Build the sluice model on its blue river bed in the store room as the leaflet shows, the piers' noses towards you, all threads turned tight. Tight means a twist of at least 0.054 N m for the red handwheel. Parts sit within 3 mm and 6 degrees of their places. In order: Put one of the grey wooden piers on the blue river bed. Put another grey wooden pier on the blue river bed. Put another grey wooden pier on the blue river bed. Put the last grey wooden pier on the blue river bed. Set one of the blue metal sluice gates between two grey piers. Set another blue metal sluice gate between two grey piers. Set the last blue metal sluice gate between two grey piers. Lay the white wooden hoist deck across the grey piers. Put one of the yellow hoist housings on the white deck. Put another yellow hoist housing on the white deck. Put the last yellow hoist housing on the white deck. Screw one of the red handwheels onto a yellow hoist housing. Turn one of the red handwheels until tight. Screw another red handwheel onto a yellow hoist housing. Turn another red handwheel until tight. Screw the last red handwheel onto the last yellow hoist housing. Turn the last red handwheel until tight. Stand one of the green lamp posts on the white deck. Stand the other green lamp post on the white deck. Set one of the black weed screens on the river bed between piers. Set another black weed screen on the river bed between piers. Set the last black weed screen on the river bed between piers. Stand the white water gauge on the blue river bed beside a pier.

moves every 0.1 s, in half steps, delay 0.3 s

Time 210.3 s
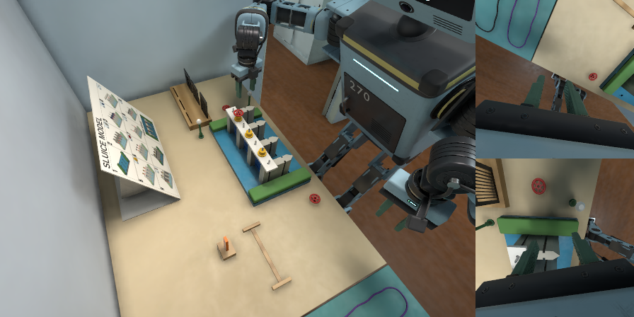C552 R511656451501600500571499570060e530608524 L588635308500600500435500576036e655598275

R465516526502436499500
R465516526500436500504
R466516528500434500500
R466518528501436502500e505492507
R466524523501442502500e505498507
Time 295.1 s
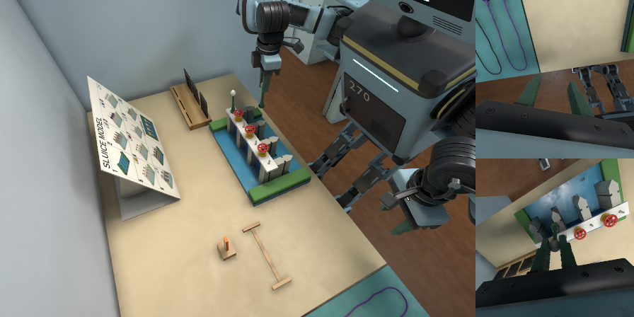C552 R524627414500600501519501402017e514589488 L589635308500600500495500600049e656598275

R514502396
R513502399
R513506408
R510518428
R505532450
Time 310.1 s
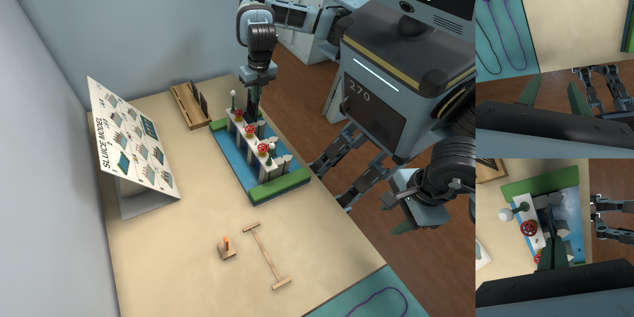C552 R519642421500600500590500543003e515596497 L589635308500600500495500600049e656598275

R500550500
R500550500
R500552500
R498548501
R498534501
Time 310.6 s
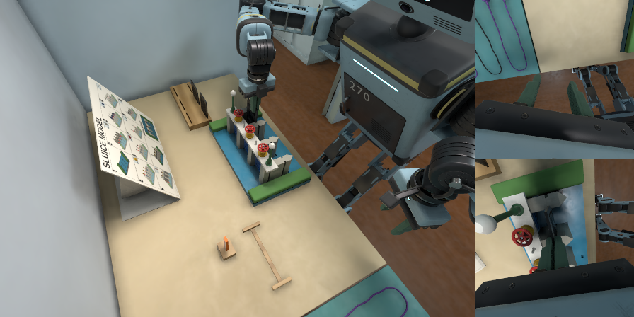C552 R519654421500600500590500544003e515600498 L589635308500600500495500600049e656598275

R499520498
R499510498
hold
hold
hold
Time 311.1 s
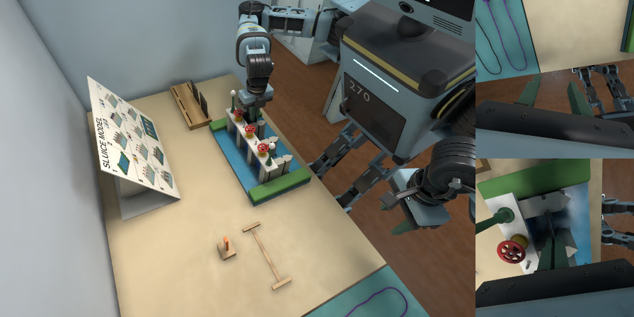C552 R519663421501600500590499544003e515605498 L589635308500600500495500600049e656598275

R500500500500500500515
R500500500500500500513
hold
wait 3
R500484500
R501466502
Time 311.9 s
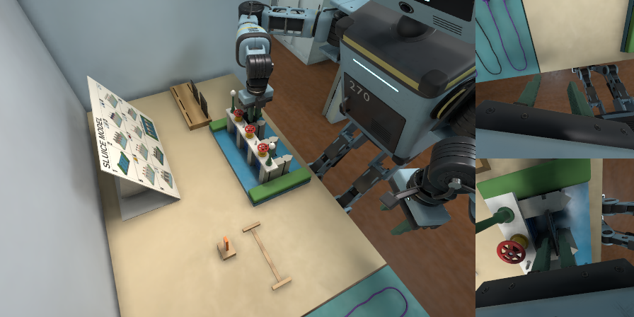C552 R519663421501600500590499544016e515605498 L589635308500600500495500600049e656598275

R498442505
R494426516
R486436534e512466534
R476456556500500500500
R463478577
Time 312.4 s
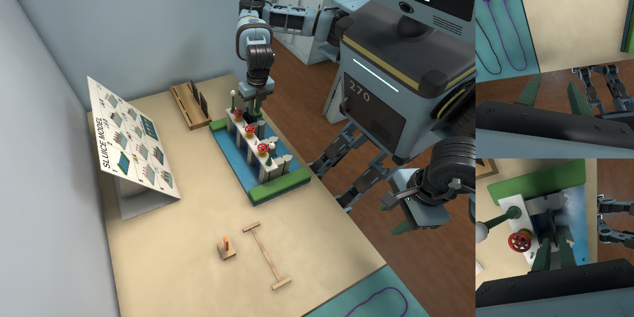C552 R518654422501600500590500544016e515602498 L589635308500600500495500600049e656598275

R454494591
R445502595
R436502590
R429502583
R422500577e524498531
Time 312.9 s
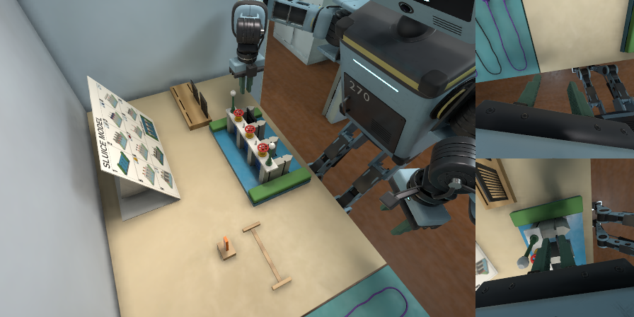C552 R509646441500600499590500543016e523598514 L589635308500600500495500600049e656598275

R414502568e514498518
R408500559501500502503e500498500
R404502550
R400502541500500500505
R402506529
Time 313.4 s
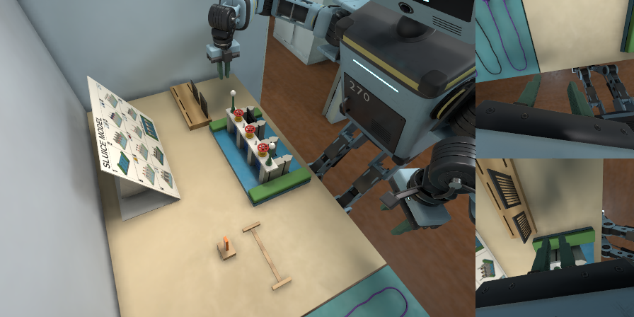C552 R488646462501600499590500544018e531600525 L589635308500600500495500600049e656598275

R407512522
R428530516
R451548508
R475548502
R491538499501500502505
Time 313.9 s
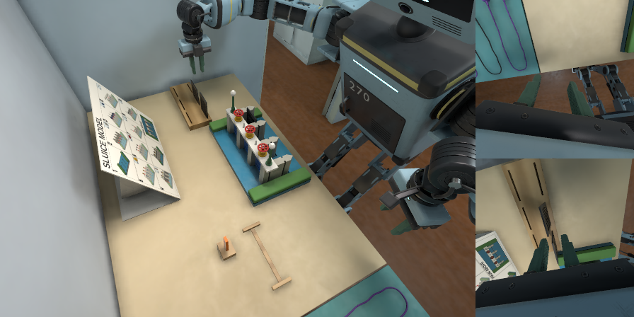C552 R462648473501600499590499544024e525600517 L589635308500600500495500600049e656598275

R499522498
hold
R499500498500500500497
hold
hold
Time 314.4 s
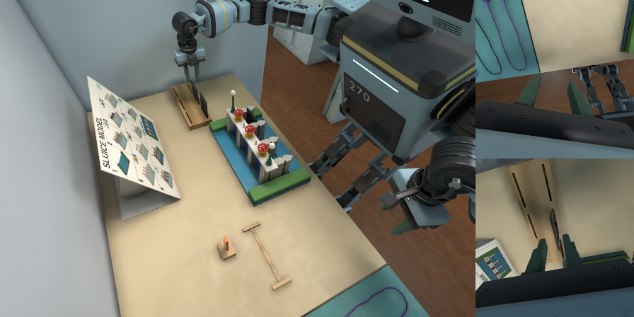C552 R457658474501600500590500544029e522603514 L589635308500600500495500600049e656599275

hold
R500510500501502502500
R501520502
R501532502
R501540502
R500536500
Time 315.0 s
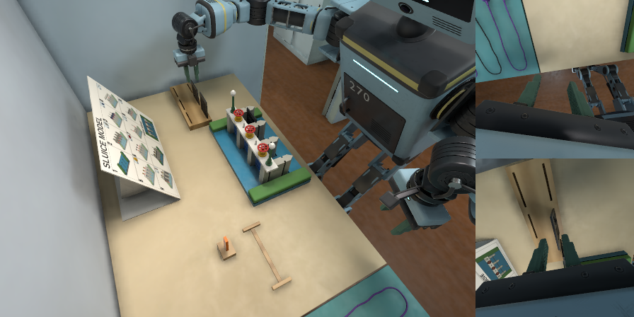C552 R457659473500600500590500543026e522603513 L589635308500600500495500600049e656598275

R500522500
R500510500
hold
R500500500
R500500500500500500474
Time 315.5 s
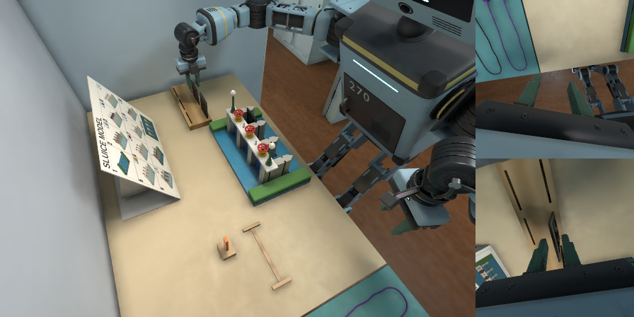C552 R457667474500600500590500543026e523606514 L589635308500600500495500600049e656599275

hold
hold
hold
hold
hold
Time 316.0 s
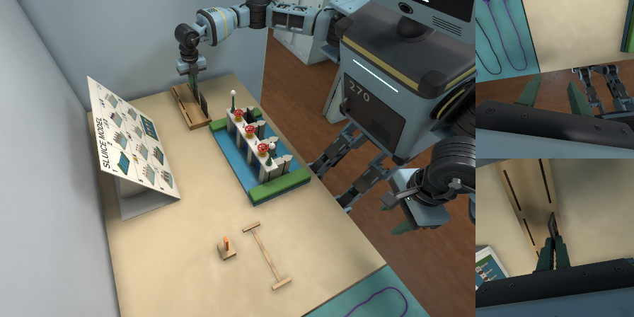C552 R457668474500600500590500543004e523607514 L589635308500600500495500600049e656599275

R497486497
R497466497
R497440499e502472504
R499418498
R500400500
R503394501
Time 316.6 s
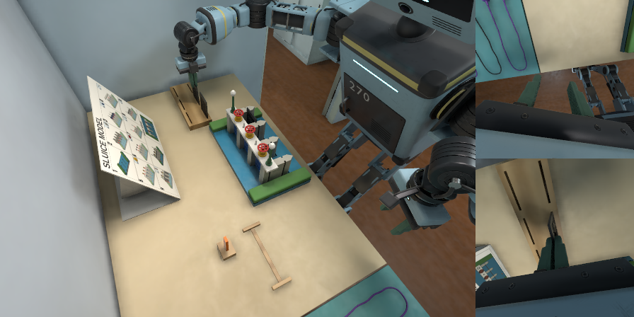C552 R457664474501600501590499543003e522606513 L589635308500600500495500600049e656599275

R507398497
R515408489
R534432479
R553458466
R570480455
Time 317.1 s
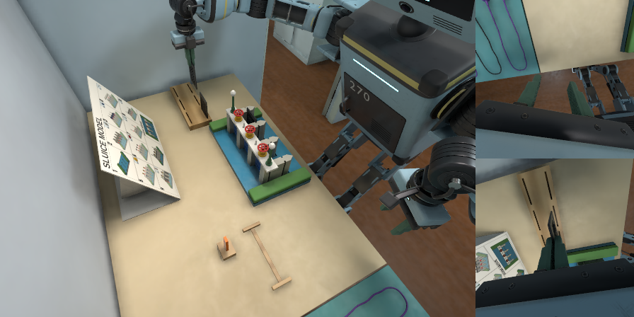C552 R458638474500600500590500543003e522596513 L589635308500600500495500600049e656598275

R583496445
R589502438e507496512
R589502434
R586502431
R582504428
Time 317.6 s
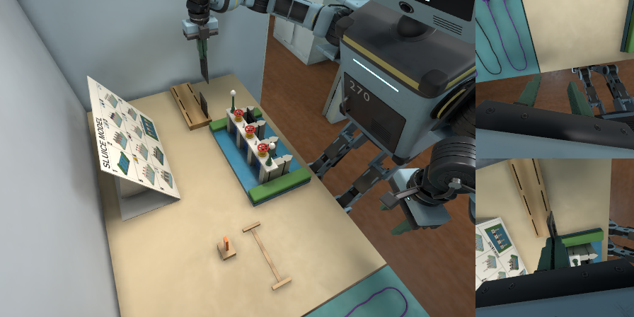C552 R473628463499600500590501543003e525594516 L589635308500600500495500600049e656598275

R581502424
R577502421e480490463
R576502417e477484451
R575502416e474486439
R570502414e474484429
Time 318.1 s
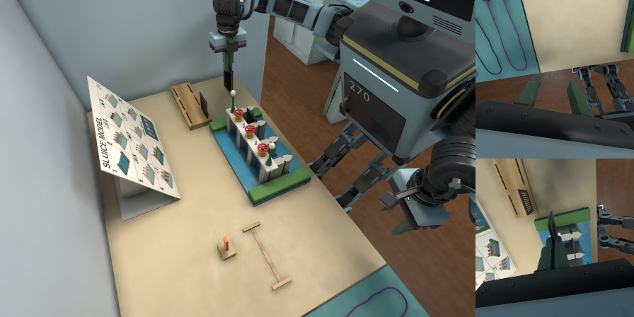C552 R497628444500600500590500543003e523593513 L589635308500600500495500600049e656598275

R568504414
R563502414
R557504419
R544518435
R530532454
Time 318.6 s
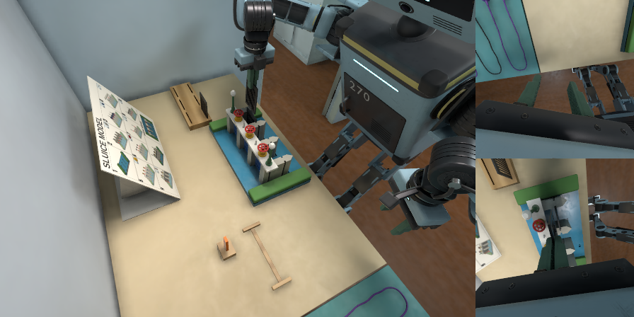C552 R516629420500600501590500543003e516588495 L589635308501600500495500600049e656598275

R516538476
R505534491
R500520500500498500500
hold
R500500500
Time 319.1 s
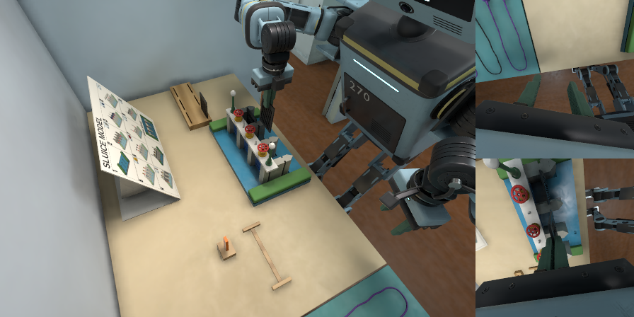C552 R527635405500600500590500543003e512590480 L589635308500600500495500600049e656598275

hold
hold
R497504499
R495510498
R495512498
R497510499
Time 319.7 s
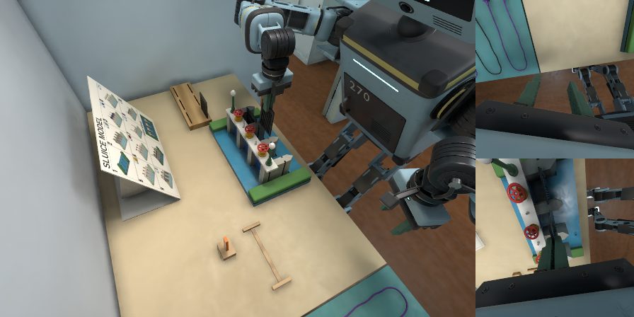C552 R527637405500600500590500543003e512591479 L589635308500600500495500600049e656598275

R500506500
hold
hold
R500504500e500498504
R500508500e500498504
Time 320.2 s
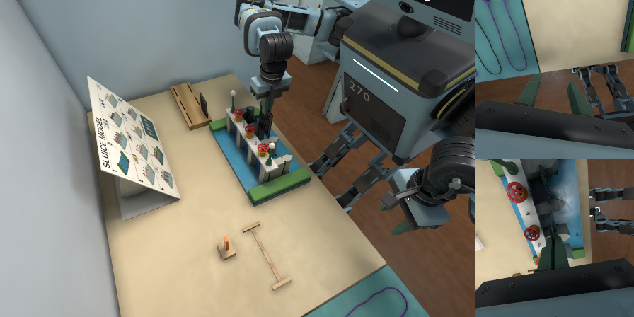C552 R526640405500600500590500544003e512592479 L589635308500600500495500600049e656598275

R500508500e500500500
R499508498
hold
hold
hold
R500512500
